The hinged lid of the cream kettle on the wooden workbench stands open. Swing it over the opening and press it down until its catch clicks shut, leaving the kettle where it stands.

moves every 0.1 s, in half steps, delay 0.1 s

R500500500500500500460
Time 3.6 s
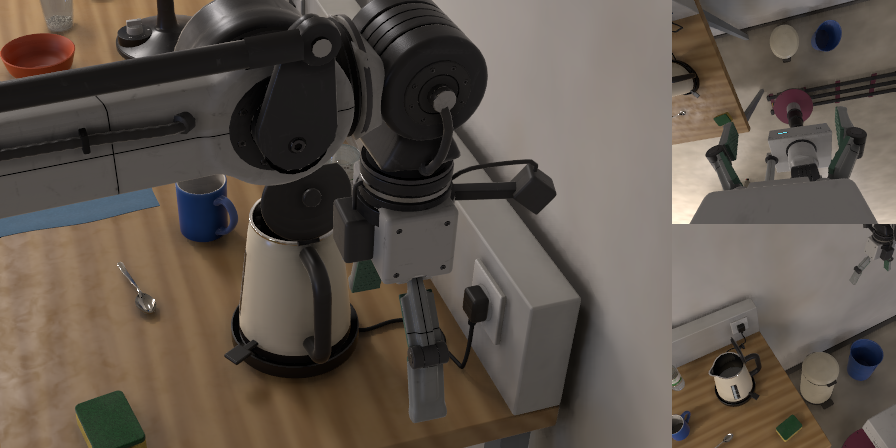C538 R516649410500600500529500404126e396589364

R500502506500498500460
R497508514500494500460
R496516531500488500460
R492524549500480500460
R490532570500470500460
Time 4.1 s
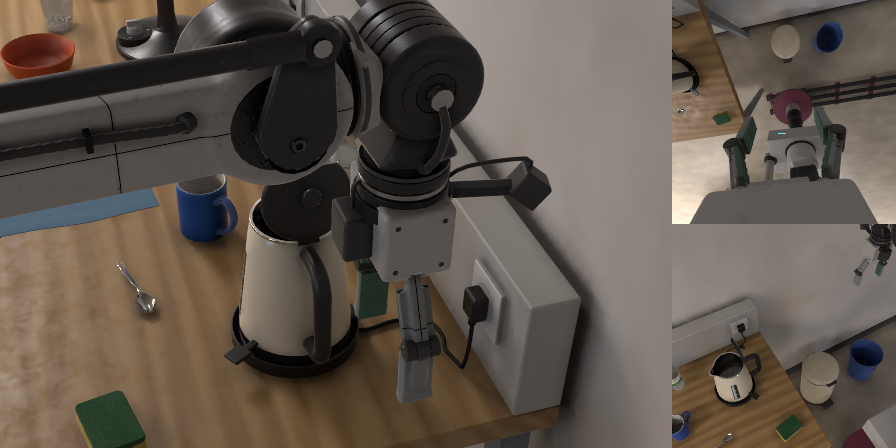C538 R516651413500600500533500406077e397589364

R488538592500460500460
R486544607500452500460
R485546616500450500460
R483550618501448501500
R481550617501448501500
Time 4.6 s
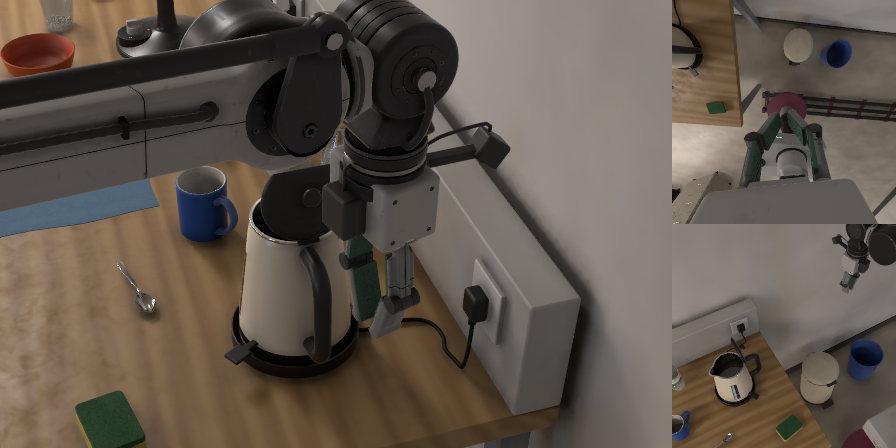C538 R513659432500600499558499419005e403589366

R481552614501448501500
R484554611503448500500
R484556614503448500500
R484558620503448500500
R484558625500450500500
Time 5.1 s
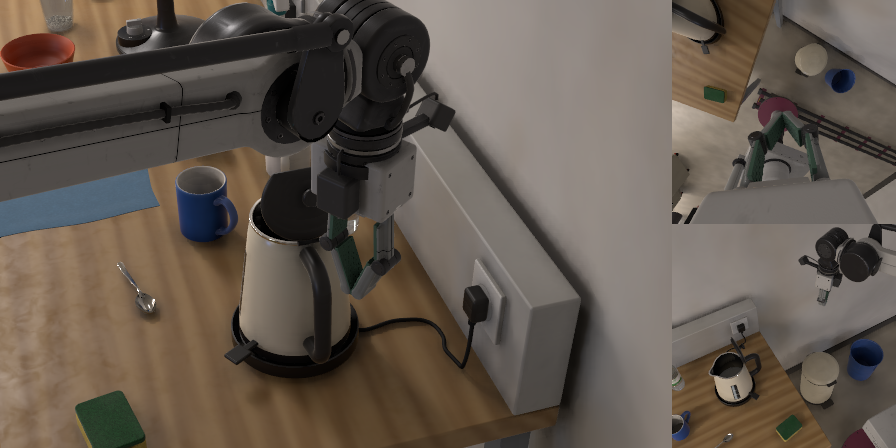C538 R510669454500600500583500444000e412589372

R482558627500450500500
R484558625500448500500
R484560623501448501500
R487558620501448501500
R490558620503448500500
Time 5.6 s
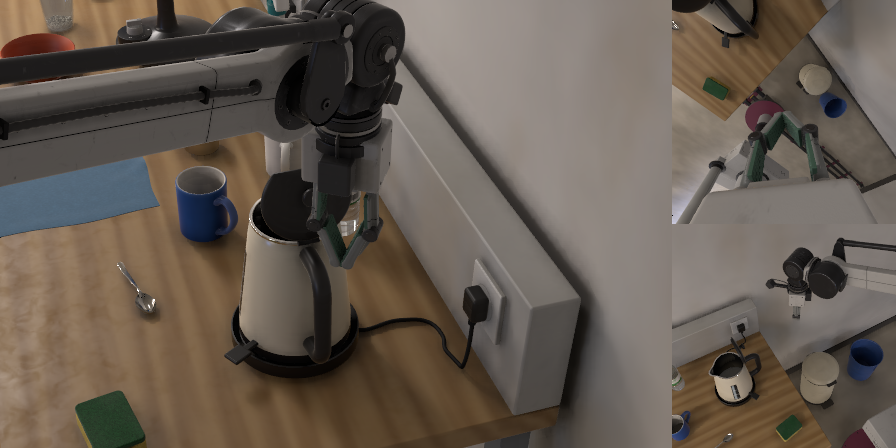C538 R507681479500600499597500476000e423591385

R490556620503448500500
R488556621503448500500
R485552616500452500500
R483548607500454500500
R482542591500460500500
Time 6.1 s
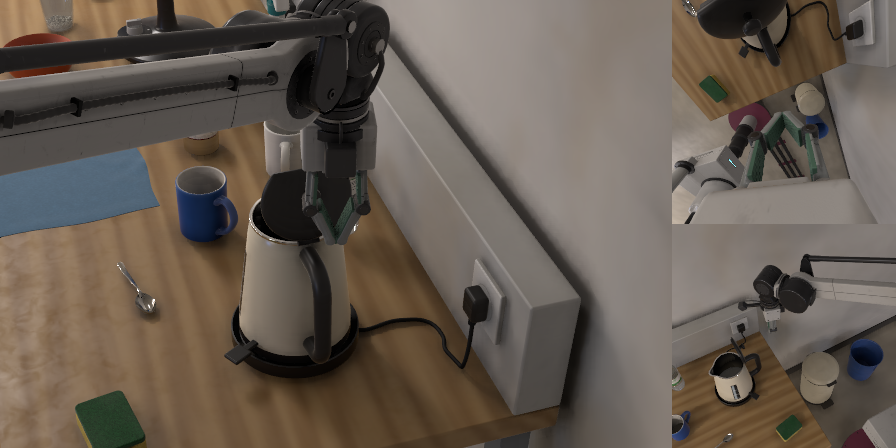C538 R505692502500600500599500511000e432597402

R485536575503466500500
R490528556503474500500
R493520539503480500500
R495514524500488500500
R498508513
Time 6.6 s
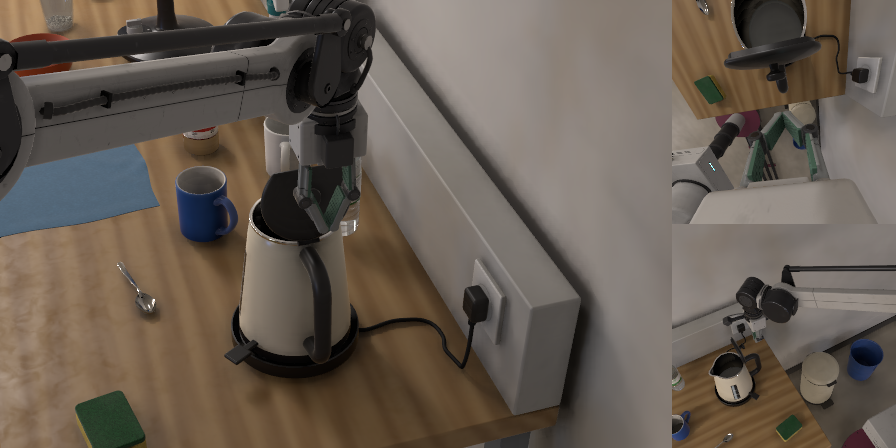C538 R502698515500600500595500532000e435602412

hold
hold
hold
R497500508
R492502518
R491502528
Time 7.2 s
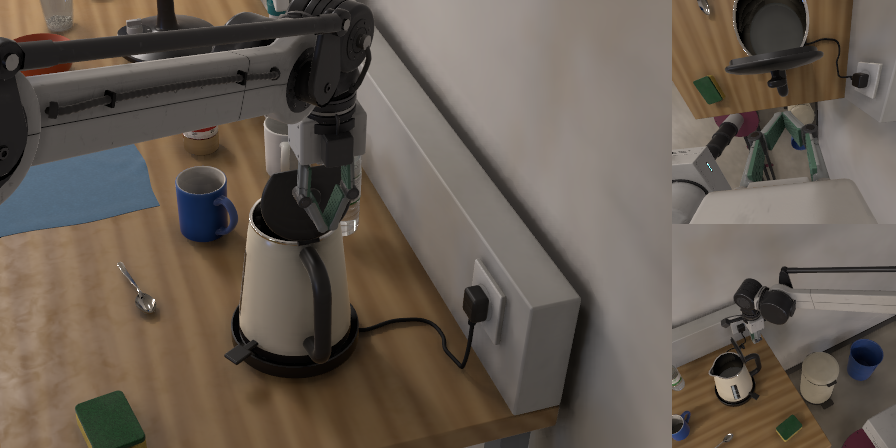C538 R502699517500600500594500533000e436602414

R489502532
R491502534
R489504532
R489504529
R489502527
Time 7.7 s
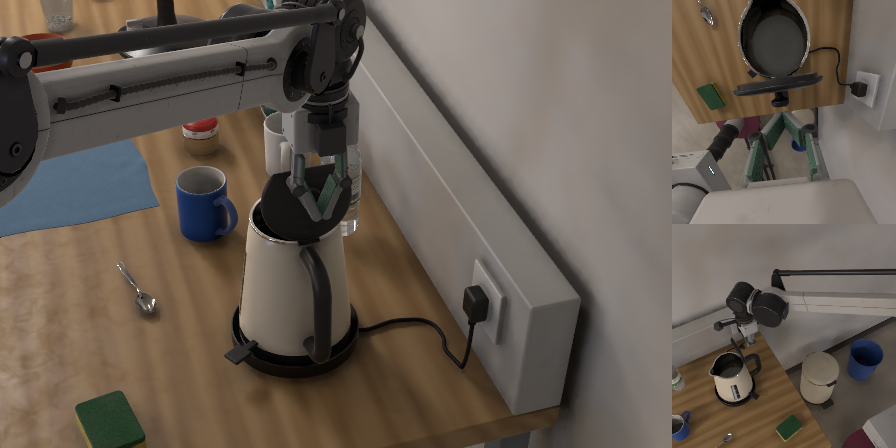C538 R500700523500600500594500533000e436604418

R492498527
R491496528
R489494529
R488494531
R488496531
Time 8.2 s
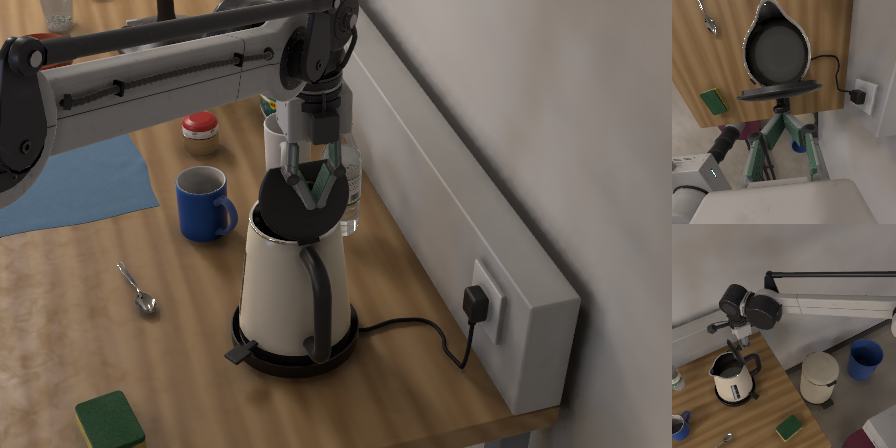C538 R498699529500600500594500533000e437606421

R489500532
R491502531
R489504532
R488504531
R488506531
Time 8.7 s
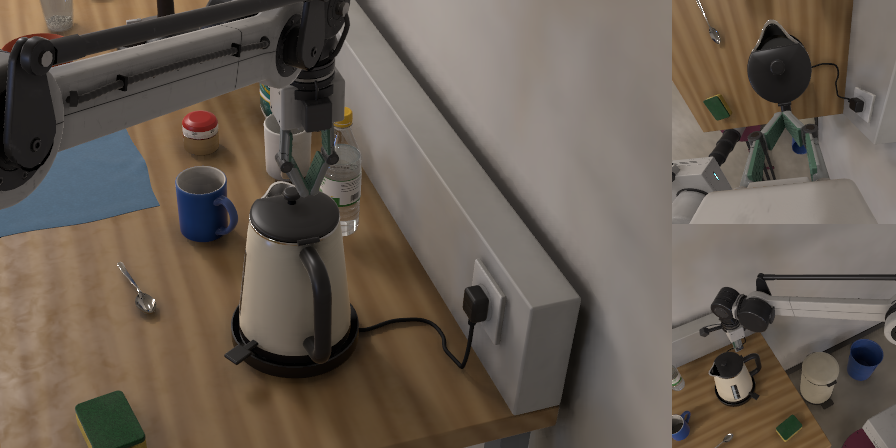C538 R496699535500600500594500533000e437609425

R488508531
R491510531
R491514531
R491518531
R489520529
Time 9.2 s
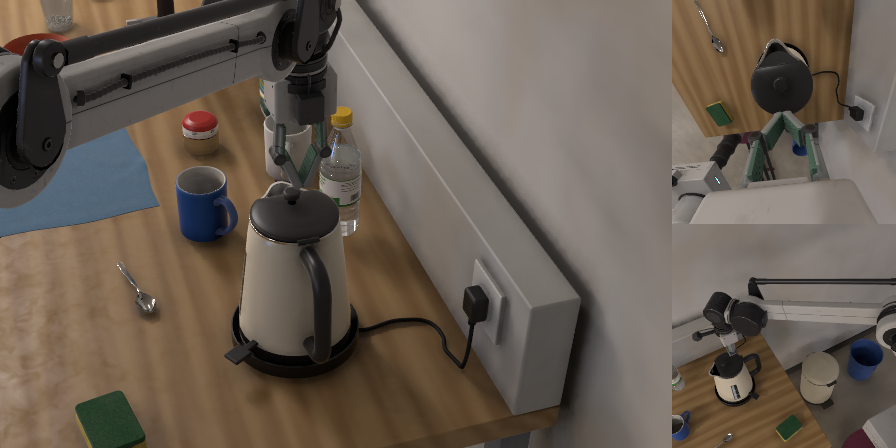C538 R493701541500600500594500533000e438612429

R489520527
R491520525
R492524524
R492526524
R494528522
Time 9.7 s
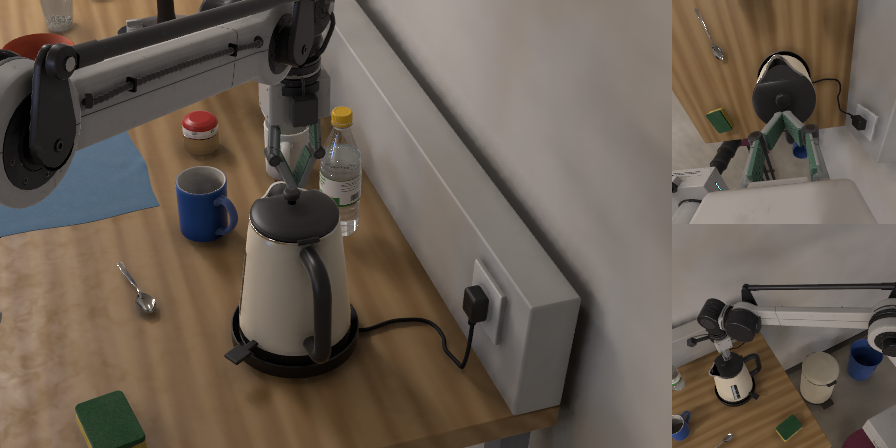C538 R492705546500600500594500533000e438615434

R495522515
R497512508
hold
hold
hold
R498506504
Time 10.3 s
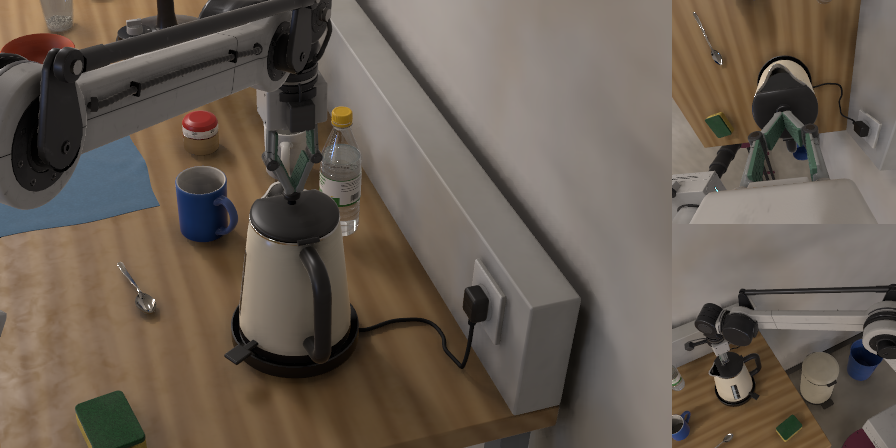C538 R491708549500600500594500533000e438617436

R496512507
R497518508
R497518506
R500514503
R500514503
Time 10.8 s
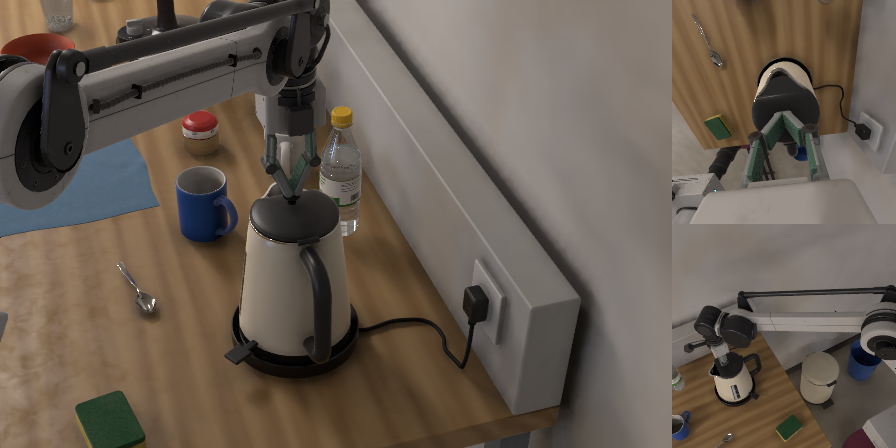C538 R490711550500600500594500533000e439618437

R500516503
R500520503
R498522504
R498524504
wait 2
R497514503
R497504503
R497492503
R497476500
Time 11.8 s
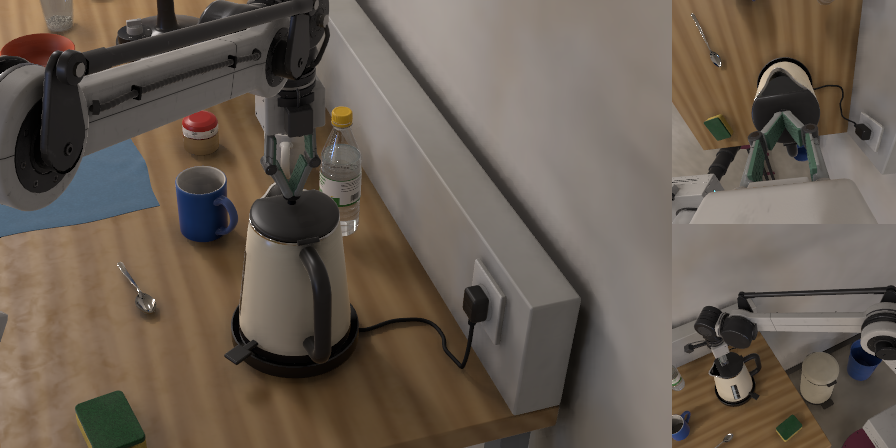C538 R490711550500600500594500533000e439618438

R497456497
R500442492
R502454493
R502474496
hold
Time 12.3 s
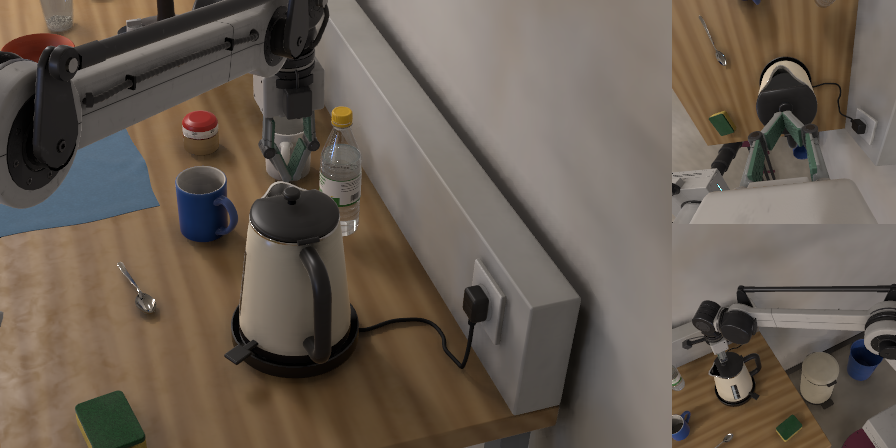C538 R490703549500600500594500533000e438616436

hold
hold
hold
R502492493500500500540
R502484484500500500540
R504468469500500500540
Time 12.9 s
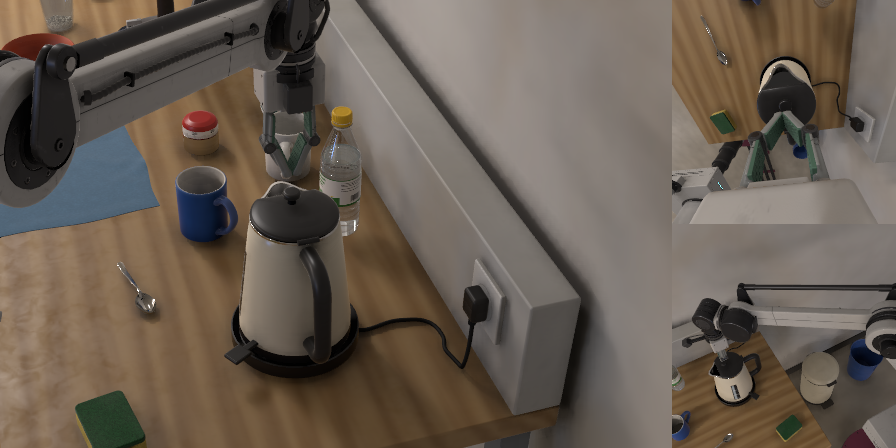C538 R490702549500600500594500533000e438616435

R504452452500500500540
R506430431500500500540
R507412417500500500540
R507406414500500500540
R505410418500500500540
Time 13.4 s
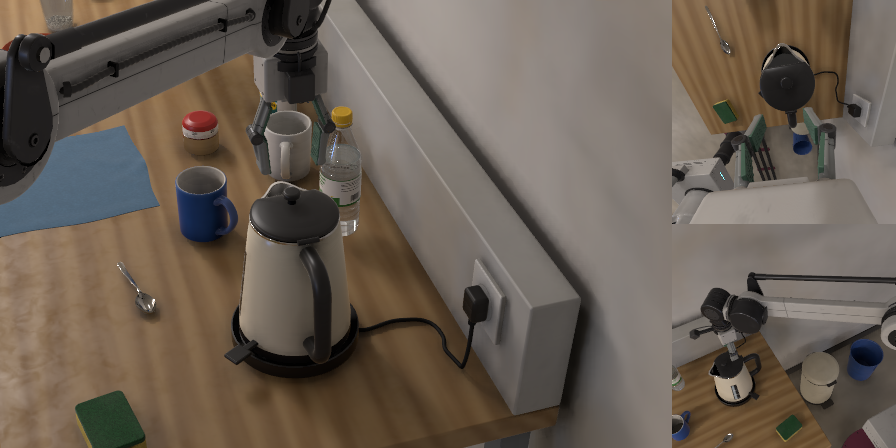C538 R491692539500600500594500533064e435609426

R505424429500500500540
R503436439500500500533
R503454453
R501468466
R501482480
